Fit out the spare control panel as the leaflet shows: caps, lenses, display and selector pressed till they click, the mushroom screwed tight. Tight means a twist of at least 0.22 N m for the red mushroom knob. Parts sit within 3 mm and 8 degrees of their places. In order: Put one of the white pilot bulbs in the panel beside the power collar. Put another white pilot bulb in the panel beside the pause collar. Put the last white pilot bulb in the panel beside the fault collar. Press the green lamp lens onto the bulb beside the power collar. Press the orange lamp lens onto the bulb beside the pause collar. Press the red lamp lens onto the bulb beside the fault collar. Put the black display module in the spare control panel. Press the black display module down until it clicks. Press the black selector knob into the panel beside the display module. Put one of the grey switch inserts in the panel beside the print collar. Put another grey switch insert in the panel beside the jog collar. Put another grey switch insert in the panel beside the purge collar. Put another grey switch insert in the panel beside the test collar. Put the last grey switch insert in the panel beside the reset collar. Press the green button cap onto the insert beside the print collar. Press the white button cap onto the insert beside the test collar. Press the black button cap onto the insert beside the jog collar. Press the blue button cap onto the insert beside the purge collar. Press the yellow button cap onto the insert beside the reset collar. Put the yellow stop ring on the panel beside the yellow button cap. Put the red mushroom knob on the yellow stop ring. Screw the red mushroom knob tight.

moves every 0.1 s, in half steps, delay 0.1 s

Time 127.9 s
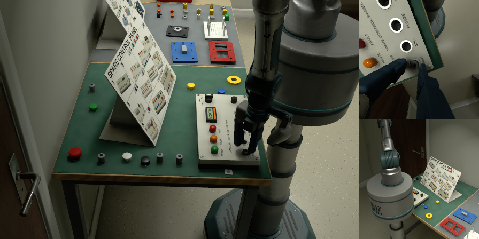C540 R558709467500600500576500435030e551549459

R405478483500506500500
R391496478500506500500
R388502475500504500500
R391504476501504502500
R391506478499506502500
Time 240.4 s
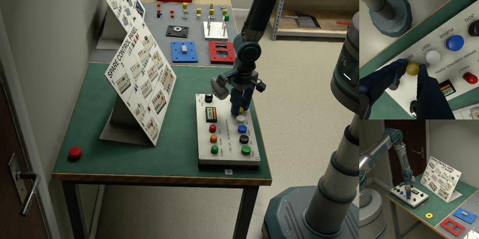C540 R555716519500600499423499436028e585560523

R502498499502500499514
R502498499502500499511
hold
hold
hold
hold
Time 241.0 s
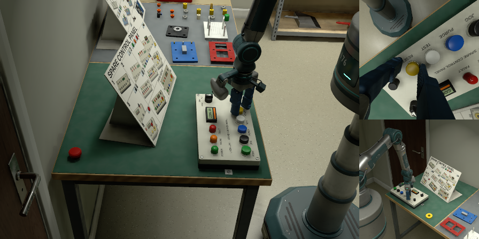C540 R555716518500600500423500436039e585560522

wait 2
R500494500
R499490498
R499476498
R501462504500498500508
R503448524500486500500
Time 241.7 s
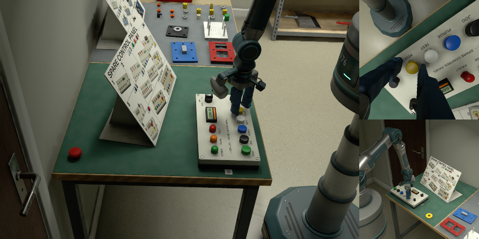C540 R554713518500600500423500436039e585559522

R509446550500474500514
R512462580500466500500
R513484600500464500505
R515500612499462498500
R515500612500462500506
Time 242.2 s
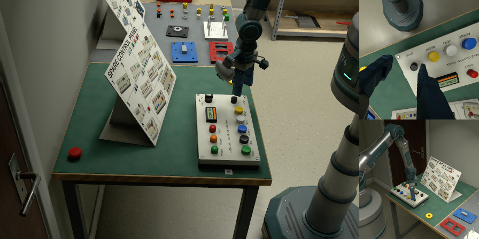C540 R557705535500600500441500419059e588550533

R519500611500460500500
R518500609498460501500
R515502606492462502500
R512504601489464503500
R512512597489464503500
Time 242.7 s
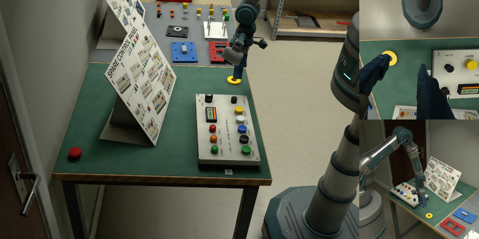C540 R560706563499600496471496404065e590550556

R512524588490464503500
R510540560494470502500
R504548528498476501500
R503540503500484500500
R503524497502490501500
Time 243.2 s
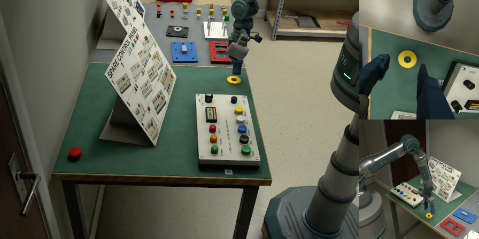C540 R562715579500599489497489401065e591559573

R504508499502496501500
hold
R502498499
hold
hold
hold
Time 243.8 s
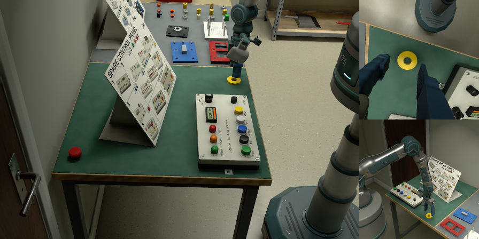C540 R562717579500599490499490401065e590562574

hold
R503496495
hold
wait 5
R504514499
R502528501
